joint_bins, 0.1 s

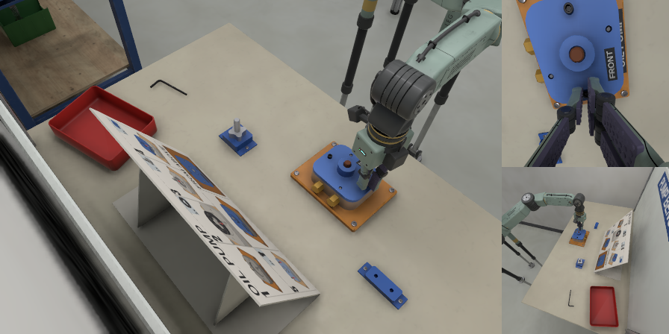R joints -69 108 94 64 -108 -95 -76, 737 371 77, 0 0 -100, -99 16 0, 5. Torso joints 617. Base. Camera 1191 578 766, -36 -45 -82, -78 63 -1

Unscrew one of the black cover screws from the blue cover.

128 129 130 127 126 129 85 15 128 128 128 128
